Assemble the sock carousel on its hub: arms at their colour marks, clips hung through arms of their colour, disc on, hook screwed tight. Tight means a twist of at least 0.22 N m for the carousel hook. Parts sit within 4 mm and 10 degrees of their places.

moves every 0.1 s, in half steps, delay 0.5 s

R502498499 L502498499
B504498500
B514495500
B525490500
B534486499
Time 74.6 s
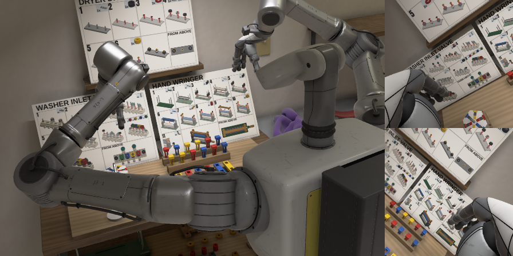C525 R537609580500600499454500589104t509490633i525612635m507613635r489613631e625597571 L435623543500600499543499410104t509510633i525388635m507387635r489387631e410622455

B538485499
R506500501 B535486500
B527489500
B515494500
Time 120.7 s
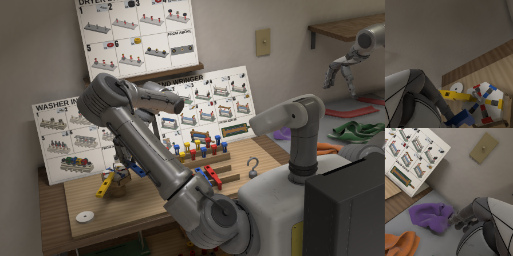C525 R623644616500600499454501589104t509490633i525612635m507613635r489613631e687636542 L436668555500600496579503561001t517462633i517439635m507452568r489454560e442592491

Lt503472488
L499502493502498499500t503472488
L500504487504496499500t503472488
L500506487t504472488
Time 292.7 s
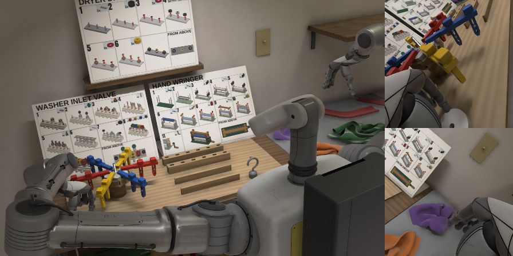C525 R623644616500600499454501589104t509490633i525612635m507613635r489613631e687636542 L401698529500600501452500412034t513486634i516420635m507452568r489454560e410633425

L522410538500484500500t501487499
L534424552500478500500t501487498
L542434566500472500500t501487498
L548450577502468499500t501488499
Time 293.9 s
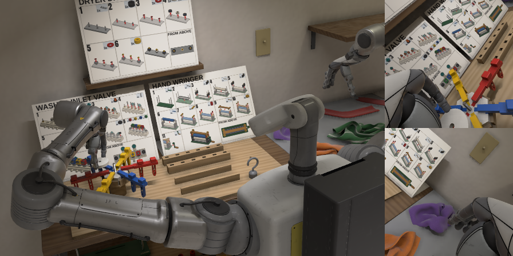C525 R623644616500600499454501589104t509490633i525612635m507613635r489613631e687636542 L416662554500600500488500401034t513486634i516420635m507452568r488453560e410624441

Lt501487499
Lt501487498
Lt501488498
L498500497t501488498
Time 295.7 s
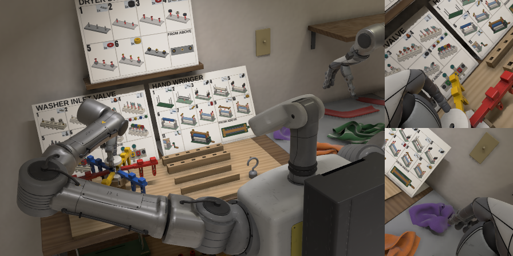C525 R623644616500600499454501589104t509490633i525612635m507613635r489613631e687636542 L423667563498600499502499400034t513485634i516420635m507452568r488453560e409624449

L500498497t500488499
Lt500488499
Lt500488499
Lt500488499
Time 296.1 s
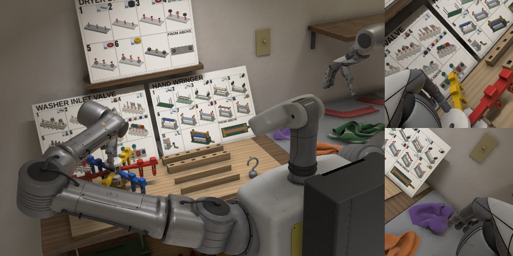C525 R623644616500600499454501589104t509490633i525612635m507613635r489613631e687636542 L423668562498600499502500400033t513485634i516420635m507452568r488453560e409624449

Lt500488499
Lt500488499
Lt500488499
L500494497t500488499
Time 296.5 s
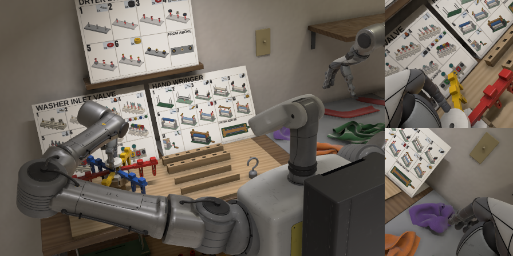C525 R623644616500600499454501589104t509490633i525612635m507613635r489613631e687636542 L423668562498600499502499400033t513485634i516419635m507452568r488453560e409624449

L502484496t500488499
L500484497499500498500t500488498
L499490498t500488498
Lt500488499
Lt500488499
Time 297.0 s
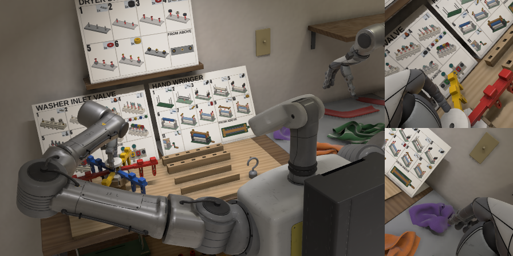C525 R623644616500600499454501589104t509490633i525612635m507613635r489613631e687636542 L423668562498600499502500400033t513485634i516419635m507452568r488453560e409624449

Lt500488499
Lt500488499
Lt500488499
L500502497t500488499
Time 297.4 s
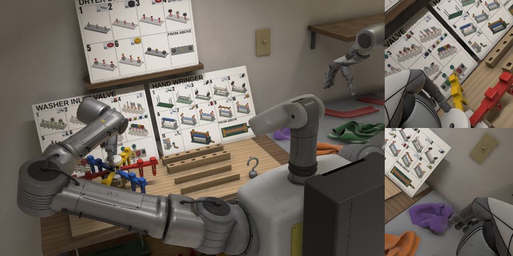C525 R623644616500600499454501589104t509490633i525612635m507613635r489613631e687636542 L423666562499600499502499400033t513485634i516420635m507452568r488453560e410624449

L500506497t500488499
L500508497t500488498
L500506497t500488498
L500504497t500488499
L500504497t500488499
L500504497t500488499
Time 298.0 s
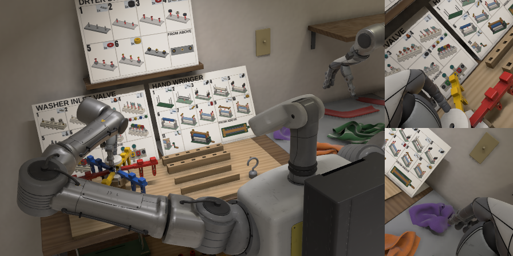C525 R623644616500600499454501589104t509490633i525612635m507613635r489613631e687636542 L423666562499600499502499400034t513485634i516420635m507452568r488453560e410624449

L499504498t500488499
L500498497t500488499
L500498497t500488499
Lt500488499
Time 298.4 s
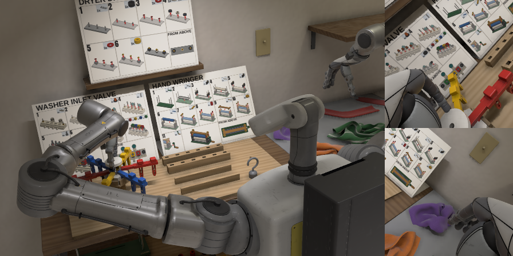C525 R623644616500600499454501589104t509490633i525612635m507613635r489613631e687636542 L423668562499600499502499400034t513485634i516420635m507452568r488453560e409624449

Lt500488498
Lt500488498
Lt500488499
Lt500488499
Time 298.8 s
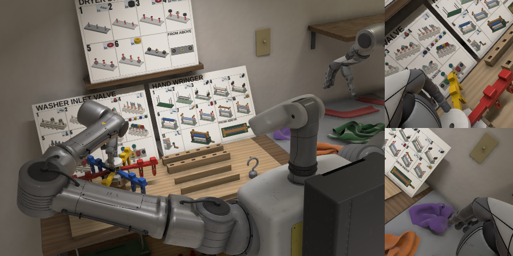C525 R623644616500600499454501589104t509490633i525612635m507613635r489613631e687636542 L423668562499600499502499400034t513485634i516420635m507452568r488453560e409624449

L499492498t500488499
L499486498t500488499
L499488498500500497500t500488499
L499492498501500494500t500488499
L499496498499500496500t500488499
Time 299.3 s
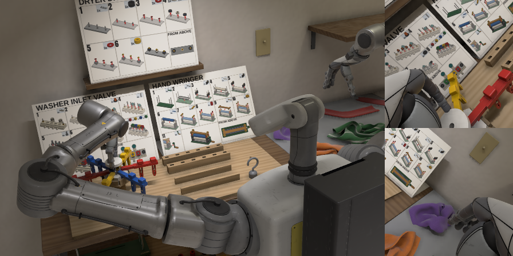C525 R623644616500600499454501589104t509490633i525612635m507613635r489613631e687636542 L423668562499600499502499400034t513485634i516420635m507452568r488453560e409624449

Lt500488499
Lt500488498
Lt500488498
Lt500488499
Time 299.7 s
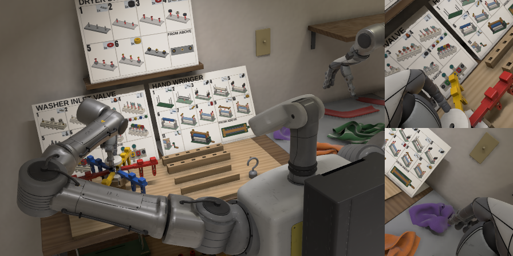C525 R623644616500600499454501589104t509490633i525612635m507613635r489613631e687636542 L423666562500600499502499400034t513485634i516420635m507452568r488453560e409624449

L500502497501500502500t500488499
L500506497501500504500t500488499
L498506497501500504500t500488499
L499504498t500488499
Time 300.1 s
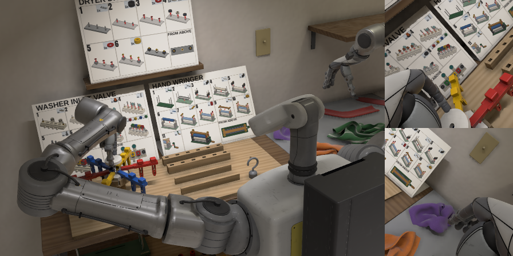C525 R623644616500600499454501589104t509490633i525612635m507613635r489613631e687636542 L423666562502600498502498400034t513485634i516420635m507452568r488453560e409624450

L500502497t500488499
L500502497t500488499
L500502497t500488499
L502504499t500488498
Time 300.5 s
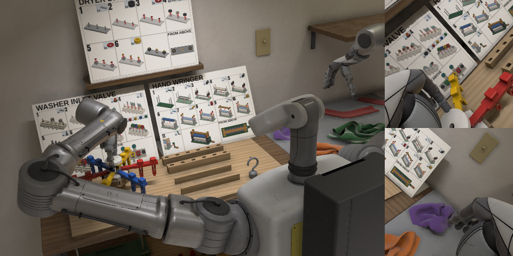C525 R623644616500600499454501589104t509490633i525612635m507613635r489613631e687636542 L423667562500600499502499400034t513485634i516420635m507452568r488453560e409624450

L500508497t500488498
L500510497t500488499
L500510497t500488499
L500510497t500488499
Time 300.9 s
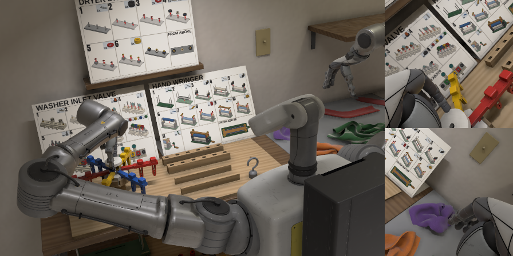C525 R623644616500600499454501589104t509490633i525612635m507613635r489613631e687636542 L423668562499600499502499400034t513485634i516420635m507452568r488453560e409625449

L500510497t500488499
L500510497t500488499
L499510496t500488499
L498510497t500488499
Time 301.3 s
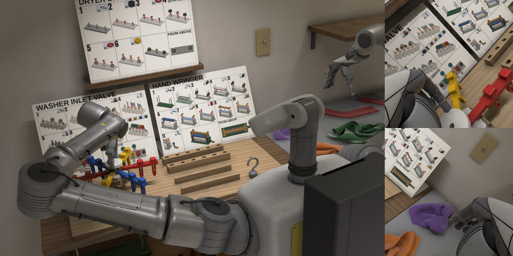C525 R623644616500600499454501589104t509490633i525612635m507613635r489613631e687636542 L423669562499600499502499400034t513485634i516420635m507452568r488453560e409625449

Lt500488499
Lt500488499
Lt500488498
Lt500488498
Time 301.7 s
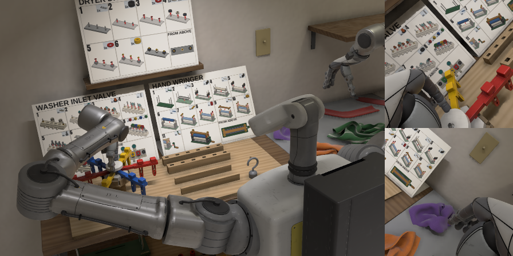C525 R623644616500600499454501589104t509490633i525612635m507613635r489613631e687636542 L423672562499600499502499400034t513485634i516420635m507452568r488453560e409626449

L500500497t499490499i501510499
Lt500496500i501504500
Lt500500501i500499500
Lt500501500
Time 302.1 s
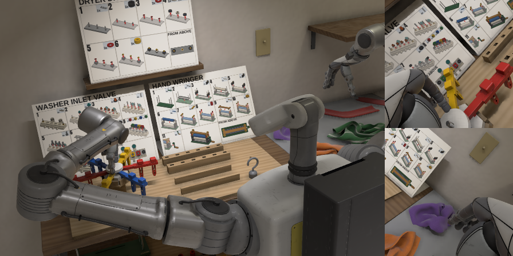C525 R623644616500600499454501589104t509490633i525612635m507613635r489613631e687636542 L423673562499600499502499400034t513485634i516420635m507452568r488453560e409627449

hold
Lt500501500i500499500
Lt500503500i500498500
Lt499506500i500492500m500501503r500501503
Lt499504500i500489500m500501507r501502506
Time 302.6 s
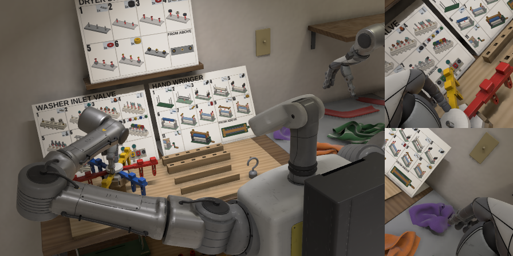C525 R623644616500600499454501589104t509490633i525612635m507613635r489613631e687636542 L423673562499600499502499400036t513486634i516418636m507452568r488453560e409627449

Lt500501500i501490500m500502508r501503507
L500496497t500498500i500497500m500500507r500502506
L504476499i500502500m500500505r500501504
L513454500r500500503
L541444503500502500500m500500502
L572444507500504500500
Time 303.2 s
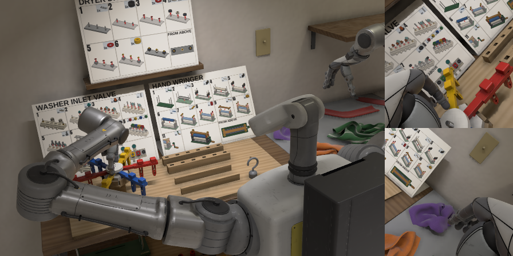C525 R623644616500600499454501589104t509490633i525612635m507613635r489613631e687636542 L423674562499600499502499400044t512492634i516410636m507453571r489455564e409627449

L593460508500506500500t500497500i500504500e512472534
L601476509500506500500t501494500i500507500
L604486510500506500500t501491500i500510500
L604494510500506500500t501492500i500505500
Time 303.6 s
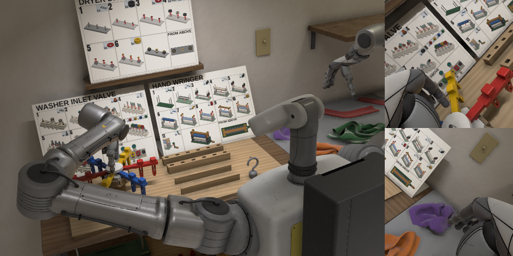C525 R623644616500600499454501589104t509490633i525612635m507613635r489613631e687636542 L424669562500600499502499400043t512490634i516408636m507453579r489457570e409625450

L604498510502506499500t499502500i500502500
L603504508500506497500t500493499i501512498m500500498r500500499e516484556
L606508508499506498500t500501500i500502500m499500500r500500501e521482562
L607508510500506500500t500498500r500500501e524484570
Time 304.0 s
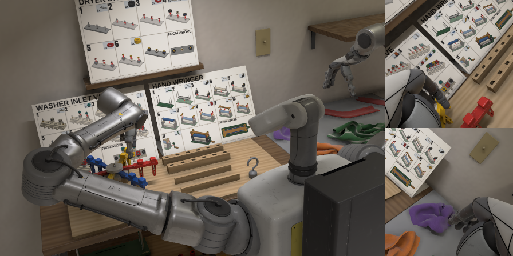C525 R623644616500600499454501589104t509490633i525612635m507613635r489613631e687636542 L442660565499600499498499400038t512487634i516413636m507453580r489457571e411620456

L603508508502506499500e526488569
L598508505502506499500t500499500i500498500m500500501e529490566
L596514503502506499500e532494569
L601518505500506497500e538494574
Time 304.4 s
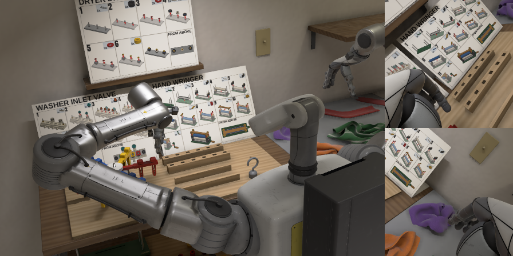C525 R623644616500600499454501589104t509490633i525612635m507613635r489613631e687636542 L465660567499600499494499400028t513482634i516421635m507453579r489457571e414617467

L601518509500506497500
L600516511500506500500
L599518509500506500500
L597520507502506499500
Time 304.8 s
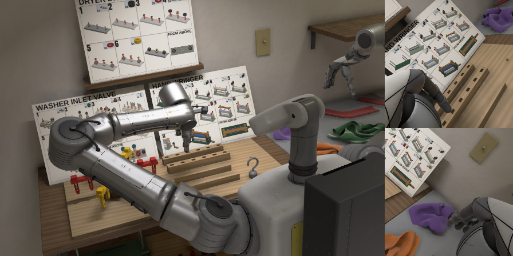C525 R623644616500600499454501589104t509490633i525612635m507613635r489613631e687636542 L488662569499600499490499401027t514480634i516420636m506453580r489457572e420613482

L597524507e565502573
L600528508502506499500e570504572
L582526507e560508560
L557518504502504499500
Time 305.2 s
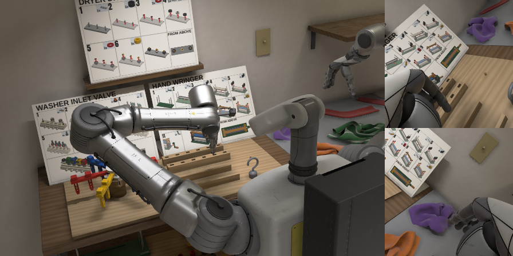C525 R623644616500600499454501589104t509490633i525612635m507613635r489613631e687636542 L509666571499600499486499401027t514480634i516419635m506453580r489457572e430612498

L526508500
L506502498
hold
hold
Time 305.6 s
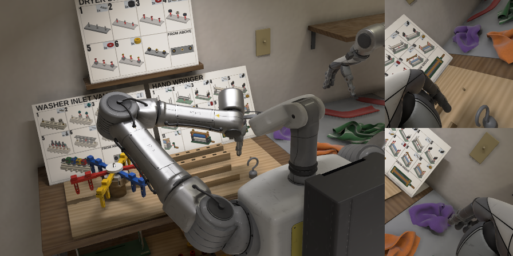C525 R623644616500600499454501589104t509490633i525612635m507613635r489613631e687636542 L531672573499600499482499402027t514480634i516419635m506453580r489457572e444612514

hold
Lt500502501i500496501m500500503
Lt498511502i501487502m499496521r500502512
Lt497521501i504480501m498473545r499495536
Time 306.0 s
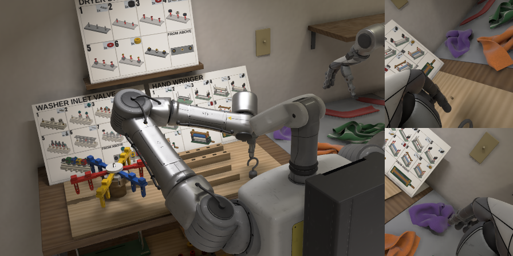C525 R623644616500600499454501589104t509490633i525612635m507613635r489613631e687636542 L539675574499600499480499402027t514480634i516419635m506453580r489457572e450613519

Lt496524499i507477499m499448547r497458556
Lt497519497i504483497m500442528r500438544
Li504491498m502467508r500440518
Lm502483500r501474501
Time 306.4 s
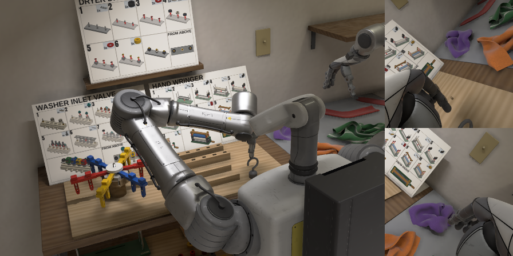C525 R623644616500600499454501589104t509490633i525612635m507613635r489613631e687636542 L539675574499600500480499402028t514480634i517418636m506453581r489457572e450613519

Lr501488498
Lt500497501i501499500m500502500r500498499
L499504498t501493501i500504500m500509500r500502499
L500512500t502490500i500507500m500512500r500508500
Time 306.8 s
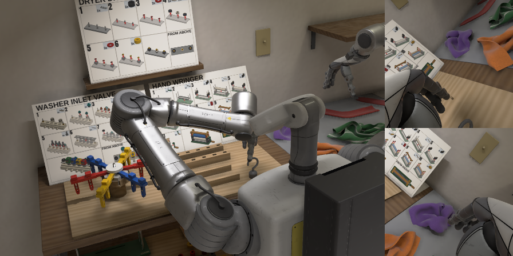C525 R623644616500600499454501589104t509490633i525612635m507613635r489613631e687636542 L539675574499600500480499402093t509506634i523391636m505404635r488419631e450613519

L500524500t502490500i500509500m500511500r500510500
L500532497t502491500i500509500m500510500r500510500
L499542496t501491500i500510500m500510500r500510500
L499548496t502490500i500510500m500510500r500510500
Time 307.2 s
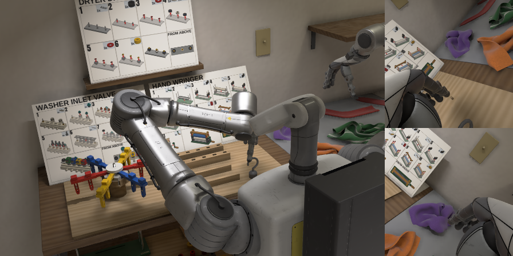C525 R623644616500600499454501589104t509490633i525612635m507613635r489613631e687636542 L539675574499600500480499402104t509510633i525388635m507389635r489389632e450613519

L499550496t502490500i500510500m500511500r500510500
L499550496t502490500i500510500m500505500r500511500e500534516
L499546498t501492500i500510500m500505500r500505500e501532514
L499538498t500495500i500503500r500505500e500530513
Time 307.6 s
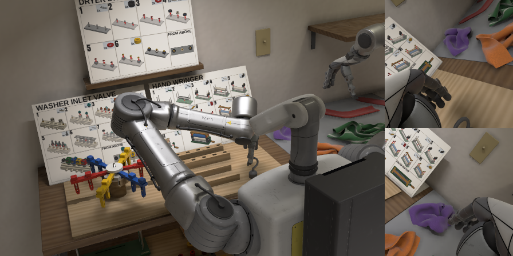C525 R623644616500600499454501589104t509490633i525612635m507613635r489613631e687636542 L539679575499600500480499402079t511497634i525400635m507404635r489401631e450616521

L499528498t500502500i500501500m500501500r500501500e500526510
L499520498t500499500i500502500m500501500r500502500e501518507
L499510498t500494499i500505499m500502499
Lt501484498i500509499m500505499
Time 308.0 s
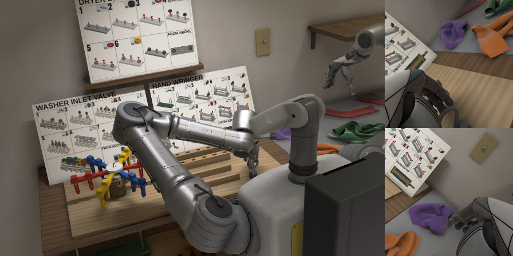C525 R623644616500600499454501589104t509490633i525612635m507613635r489613631e687636542 L539690574499600499480499402053t513484634i525413635m507417635r489414631e450624525

Lt500501500i501500500m500499500
Lt499505501i500497501m500498501
hold
hold
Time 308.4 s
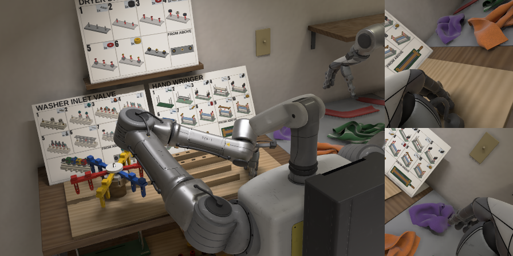C525 R623644616500600499454501589104t509490633i525612635m507613635r489613631e687636542 L539697575499600500480499402047t513481634i525418636m507419635r489418631e450629527

Lt501497500i500504500m500503500r500503500
Lt501494500i500506500m500505500r500505500
Li500506500m500505500r500505500
Lt501496500i500506500m500505500r500505500
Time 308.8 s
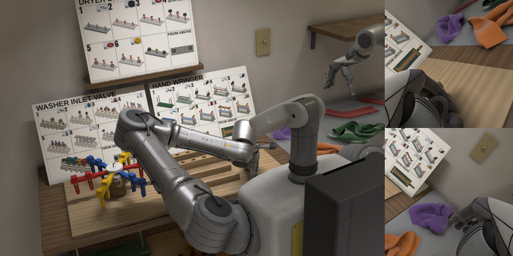C525 R623644616500600499454501589104t509490633i525612635m507613635r489613631e687636542 L539698575499600500480499402040t514477634i525421635m507420635r489419631e450629527

Lt501496500i500506500m500505500r500505500
Lt501496500i500506500m500505500r500505500
Lt501496500i500502500m500505500r500505500
Lt500501500m500505500r500505500
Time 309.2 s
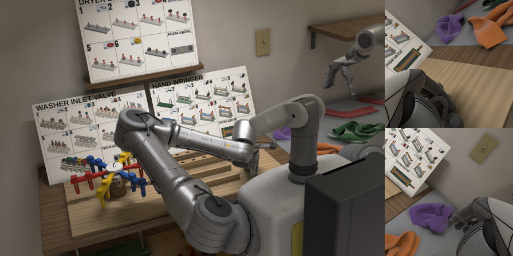C525 R623644616500600499454501589104t509490633i525612635m507613635r489613631e687636542 L539698575499600500480499402034t514474634i525424636m507423635r489422631e449629527

Lt500495499i500506498m500502499r500506500
Lt502483496i499512497m500504498r500506500
Lt503475492i498514495m500505497
Lt502476493i498513496
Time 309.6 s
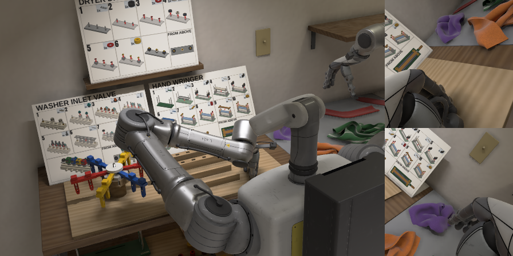C525 R623644616500600499454501589104t509490633i525612635m507613635r489613631e687636542 L539698575499600500480500402026t515471634i525430636m507429636r489429631e449629527

Lt502477493i498515496m500506498
Lt502478493i498516495
L500488497t502478493
L499464498t502478493
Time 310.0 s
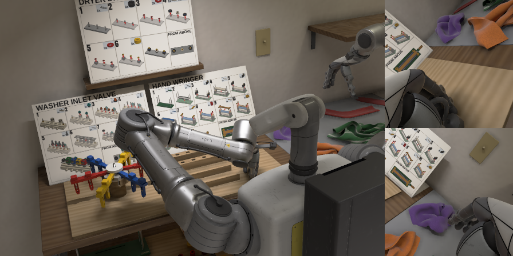C525 R623644616500600499454501589104t509490633i525612635m507613635r489613631e687636542 L539698575499600500480499402023t515470634i525431636m507431635r489436631e449629527

L482446496500488500500t502478493
L449442490500466500500t502478493
L418446486502448499500t502477492i497517494m499507497e474452457
L402456485502442499500t503474491i497518494m499508497e470456452
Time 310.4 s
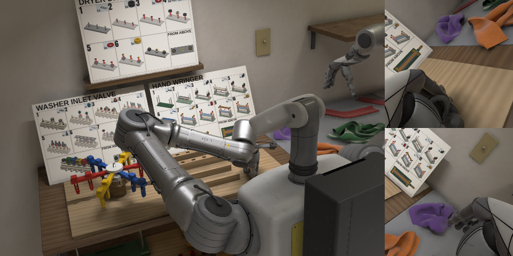C525 R623644616500600499454501589104t509490633i525612635m507613635r489613631e687636542 L539697575499600500480499402022t515469634i526431636m507431635r489437631e449629527

L395462486500438500500t503471489i497520493m500509497e471462454
L395466486498438501500t503470488i497521492e477466457
L396466485500438503500t503470488e479468458
L396466485501436502500t503470489e482468458
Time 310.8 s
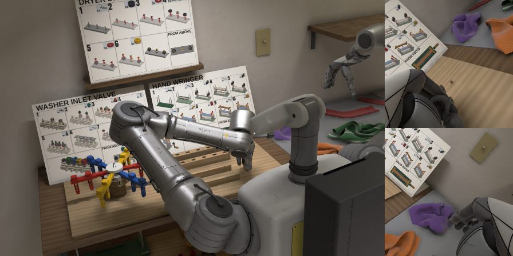C525 R623644616499600499454501589104t509490633i525612635m507613635r489613631e687636542 L532687574500600500496500400022t515469634i526431636m507431635r489437631e448622523

L396468485501436502500t503470489m499509496
L395468486498436501500t503470489
L394472484498436501500t503470489
L394474482500436503500t503470489
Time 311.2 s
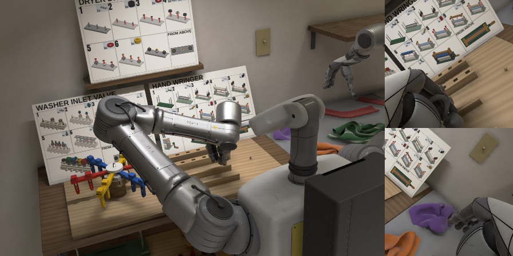C525 R623644616500600499454501589104t509490633i525612635m507613635r489613631e687636542 L510679571501600500540500408021t516468634i525431636m507431635r489437631e440614512

L396474480500436503500t503470489
L398474484500434503500t503470489e501472472
L396476485500434503500t502470489e518452471
L392476486500436503500t502470489i498522492e521452471
